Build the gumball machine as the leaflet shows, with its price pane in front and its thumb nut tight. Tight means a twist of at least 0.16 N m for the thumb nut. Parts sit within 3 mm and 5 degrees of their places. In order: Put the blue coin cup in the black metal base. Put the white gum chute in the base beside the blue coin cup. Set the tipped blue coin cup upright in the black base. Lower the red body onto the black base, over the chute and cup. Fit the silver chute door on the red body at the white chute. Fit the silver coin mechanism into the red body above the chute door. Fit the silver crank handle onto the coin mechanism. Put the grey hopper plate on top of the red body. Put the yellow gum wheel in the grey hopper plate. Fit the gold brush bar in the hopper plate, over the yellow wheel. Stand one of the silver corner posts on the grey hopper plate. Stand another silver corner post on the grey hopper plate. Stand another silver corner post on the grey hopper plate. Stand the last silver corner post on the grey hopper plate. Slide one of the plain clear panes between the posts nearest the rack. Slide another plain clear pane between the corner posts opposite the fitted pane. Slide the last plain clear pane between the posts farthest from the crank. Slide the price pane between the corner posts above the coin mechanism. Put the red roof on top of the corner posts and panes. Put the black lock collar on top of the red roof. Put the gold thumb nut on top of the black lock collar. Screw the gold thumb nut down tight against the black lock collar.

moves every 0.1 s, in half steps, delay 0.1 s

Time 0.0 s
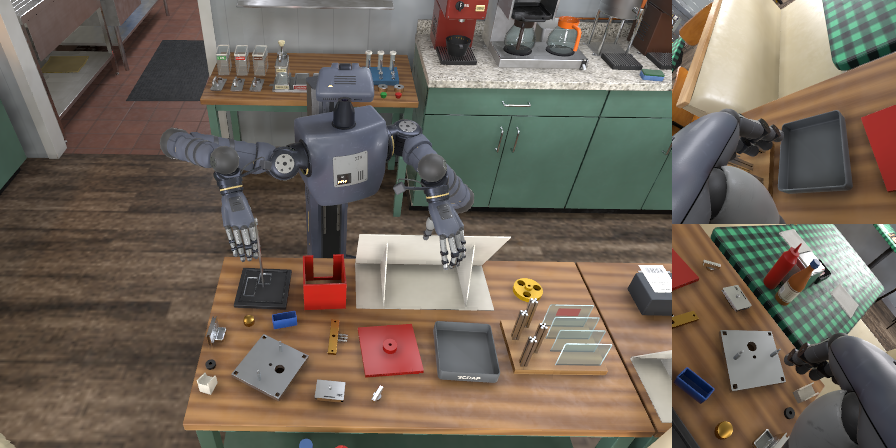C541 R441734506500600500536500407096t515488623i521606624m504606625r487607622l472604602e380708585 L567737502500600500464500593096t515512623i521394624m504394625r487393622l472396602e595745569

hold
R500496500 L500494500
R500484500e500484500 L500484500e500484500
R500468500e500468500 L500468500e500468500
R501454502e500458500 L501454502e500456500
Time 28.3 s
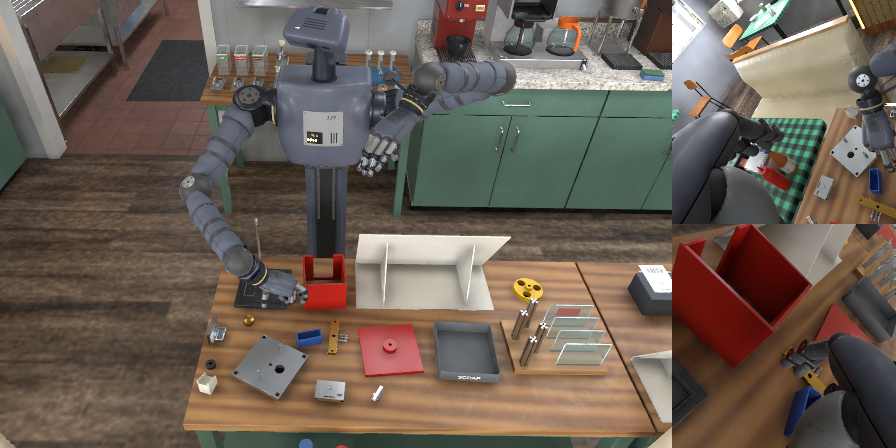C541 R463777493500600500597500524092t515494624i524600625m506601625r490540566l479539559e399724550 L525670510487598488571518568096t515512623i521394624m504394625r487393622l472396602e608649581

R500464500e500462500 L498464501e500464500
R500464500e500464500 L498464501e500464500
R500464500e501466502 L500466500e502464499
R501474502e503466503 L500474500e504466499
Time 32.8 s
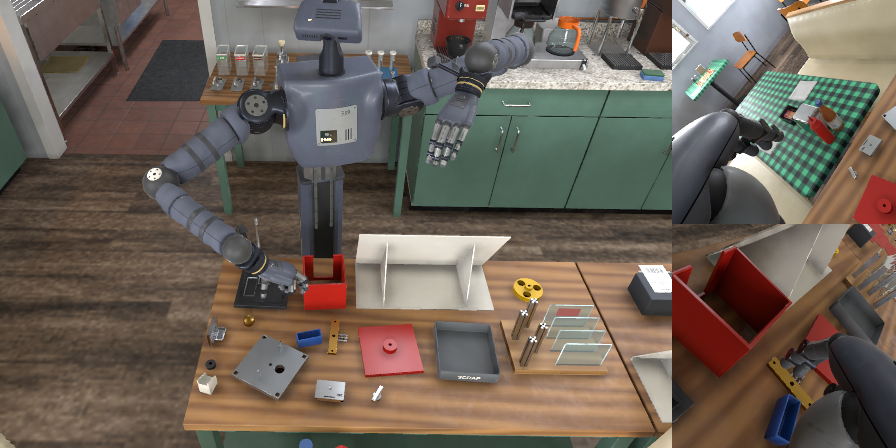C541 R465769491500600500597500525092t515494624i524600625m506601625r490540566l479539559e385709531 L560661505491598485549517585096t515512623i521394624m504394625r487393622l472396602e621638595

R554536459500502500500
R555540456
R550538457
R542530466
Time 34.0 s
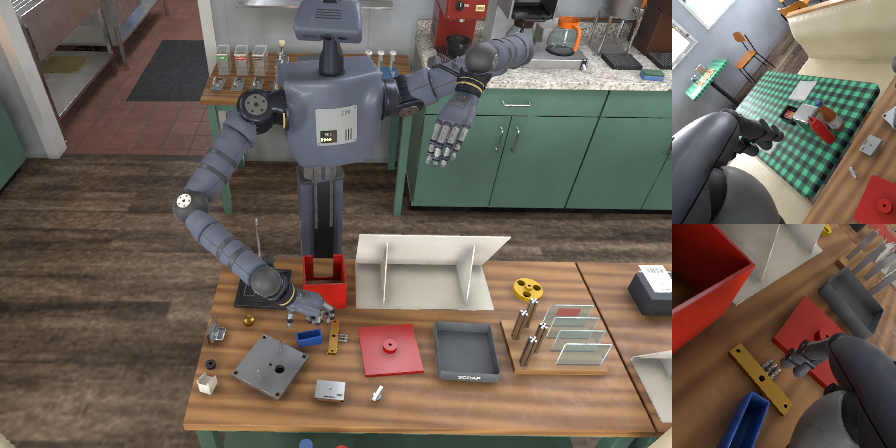C541 R482782477500600500597500524088t515496624i524598625m506599625r490540566l479539559e404719521 L560661505491598485549517585096t515512623i521394624m504394625r487393622l472396602e621638595

R497548500500498500500t500505500i500498500m500498500r500501500l500499500
R497552497t500497499i500499500r500500501l500500501
R499550496e517514499
R499540498i500501500
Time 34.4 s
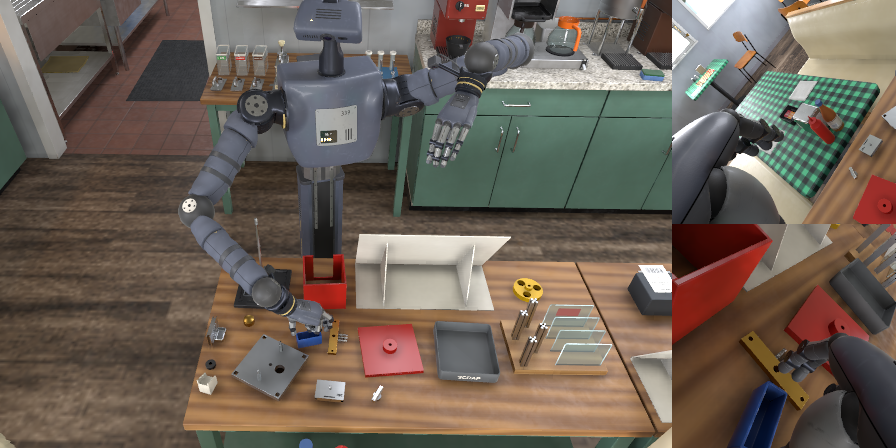C541 R482793477500600501597500525079t515501625i524595626m506596625r490540566l478539559e407723522 L560661505491598485549517585096t515512623i521394624m504394625r487393622l472396602e621638595

R500528503
R500514503
hold
hold
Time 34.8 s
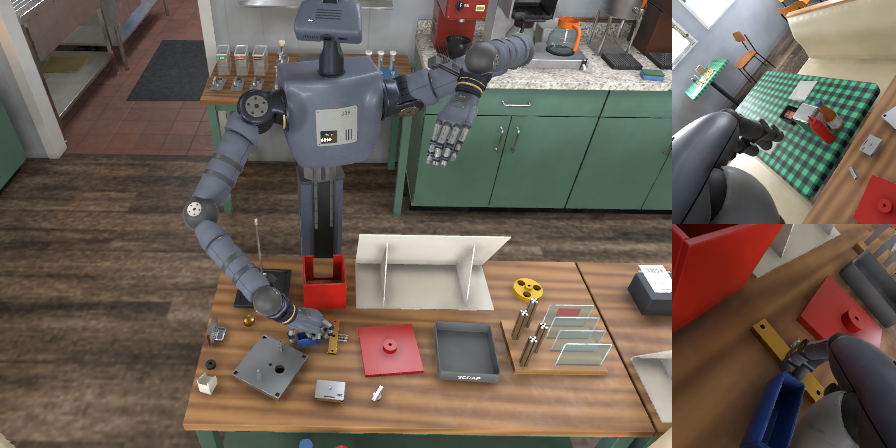C541 R482798477500600501597500525083t515498624i524596626m506596625r490540566l478539560e408725522 L560661505491598485549517585096t515512623i521394624m504394625r487393622l472396602e621638595

hold
Rt500507500i500496500m501495500
hold
Rm500495500
Rt500506500i500496500m500495500
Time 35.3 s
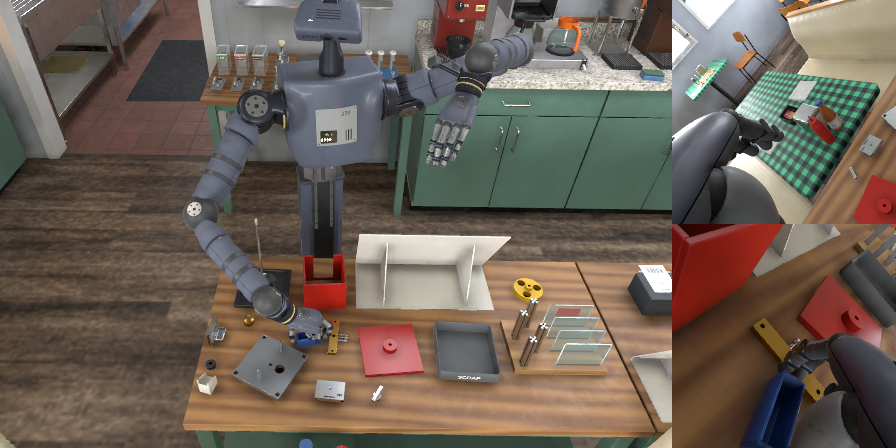C541 R482798477500600500597500525073t515504624i524592626m507591625r490540566l478539560e408725522 L560661505491598485549517585096t515512623i521394624m504394625r487393622l472396602e621638595

Rt500506500i500496500m500495500
Rt500506500m500495500
Rt499500500i500496500m499500500
Rt500504500i500499500m500498500
Rt500512500i500497500m500495499r500500498l501500498
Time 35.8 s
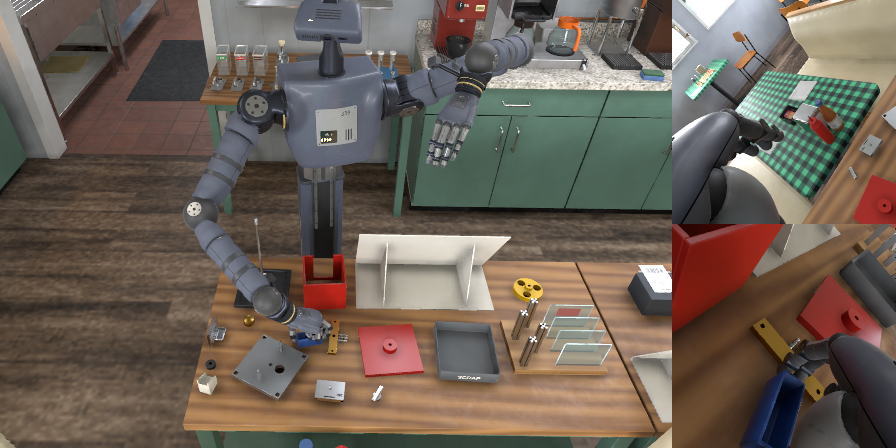C541 R482798477500600500597500525068t515506624i524588626m506589625r490540566l478539560e408725522 L560661505491598485549517585096t515512623i521394624m504394625r487393622l472396602e621638595

Rt501519499i499494500m500492499r500500497
Rt501519499i499492500m500491499l501500497
Rt501519499i499491500m500490499r500500497l501500497
Rr500500497
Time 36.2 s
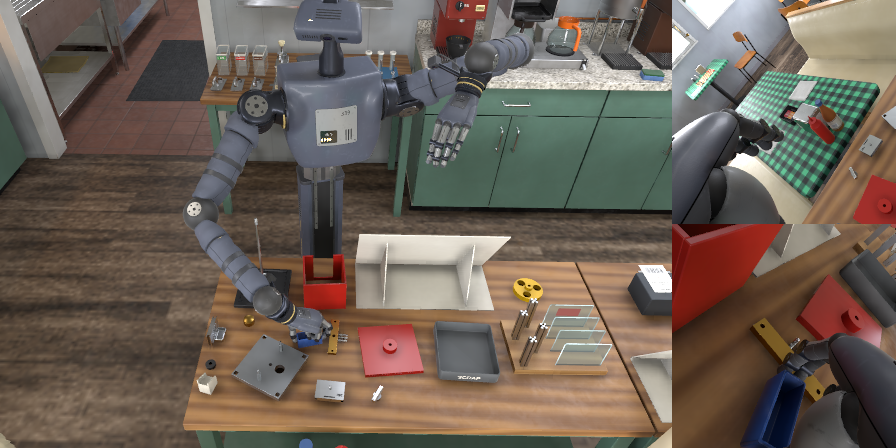C541 R482798477500600500597500524065t515509624i523589625m506589625r490540564l479539557e408725522 L560661505491598485549517585096t515512623i521394624m504394625r487393622l472396602e621638595

Rr500500497l500500498
Rr500500497l500500498
R500488500
R502468499r500501497l500501498
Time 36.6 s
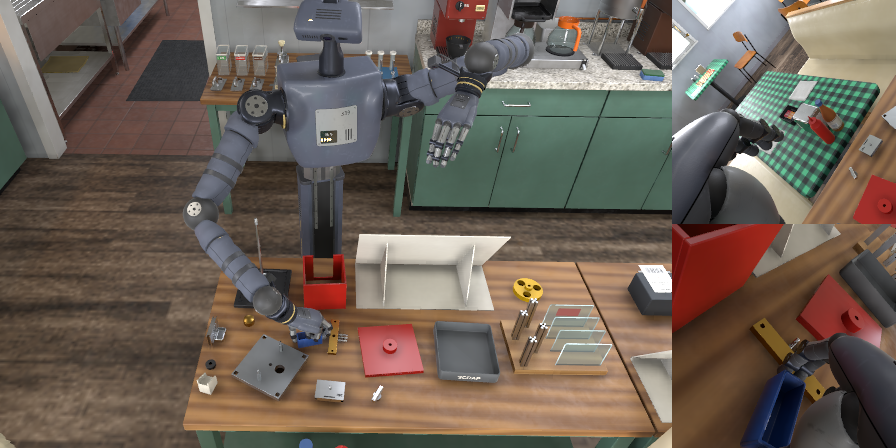C541 R482798477500600500597500525065t515509625i523589625m506589625r490540560l479540555e408724522 L560661505491598485549517585096t515512623i521394624m504394625r487393622l472396602e621638595

R499446498500504500500
R491426502500510500500r500501498l500501498
R468424508500518500500
R434438517500524500500r500501498l500501498
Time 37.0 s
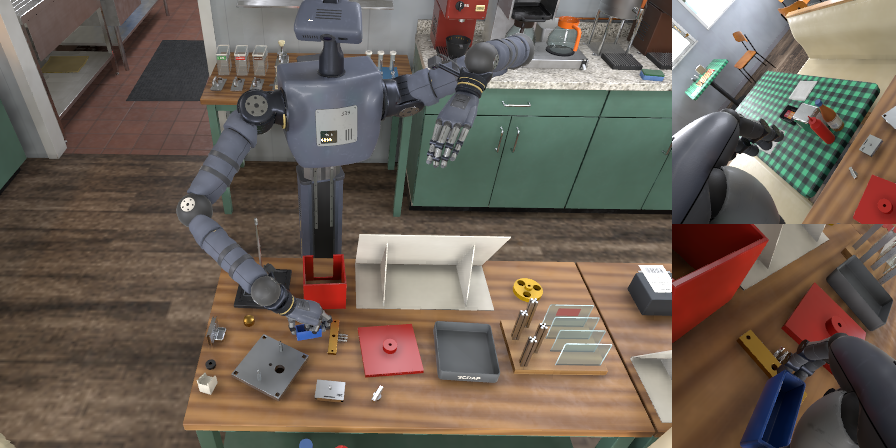C541 R480785477500600500598500519065t515509625i523589625m506589625r490541558l479541552e399718523 L560661504491598485549517585096t515512623i521394624m504394625r487393622l472396602e621638595

R414454520500524500500
R408466520502524499500e419452549
R408476520502526499500t500518498r499502499
R408484520500528500500
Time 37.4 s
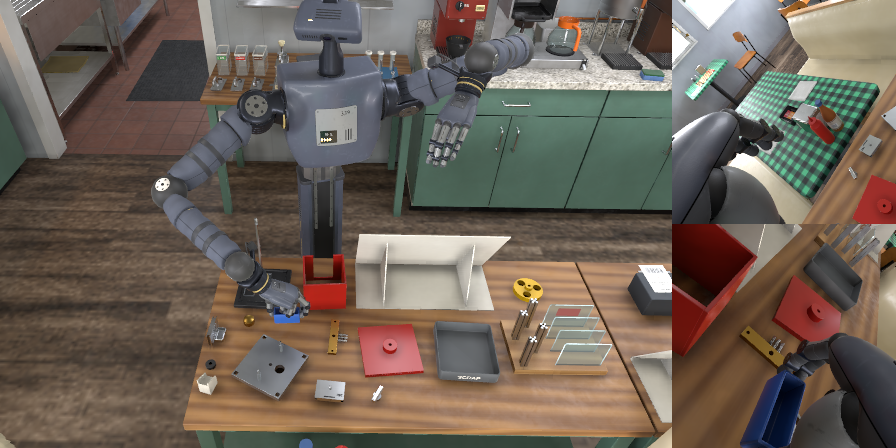C541 R461775481500600500600500500065t515509625i523589625m506589625r490542556l478542551e381708534 L560661505491598485549517585096t515512623i521394624m504394625r487393622l472396602e621638595

R412490522500530500500
R417496528502534499500
R421498533502536499500
R422500534501536502500
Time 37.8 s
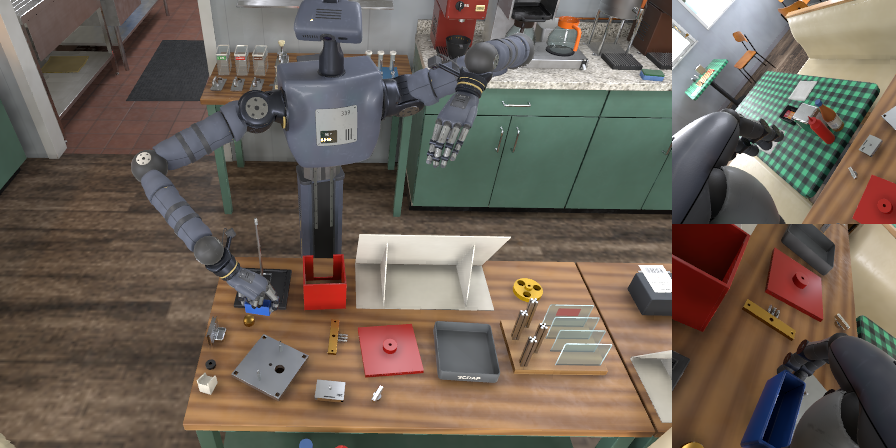C541 R442773487501600500597499475065t515509624i523589625m506589625r490543556l478542551e369696548 L560661505491598485549517585096t515512623i521394624m504394625r487393622l472396602e621638595

R428502538501536502500
R435500537500536500500
R446502535500536500500
R459504535501536502500
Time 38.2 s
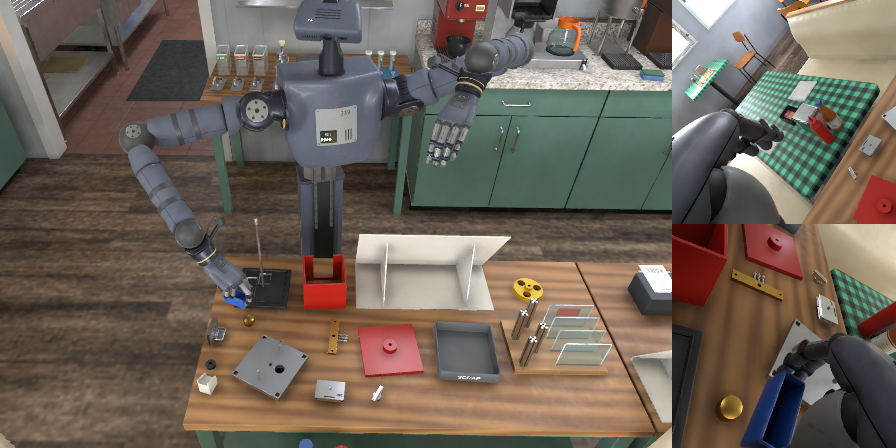C541 R427773495500600500586500449065t515509624i523589625m506589625r490543556l478542551e363682559 L560661505491598485549517585096t515512623i521394624m504394625r487393622l472396602e621638595

R476504534501534502500
R491502530500530500500
R500500528500526500500
R503500529500526500500
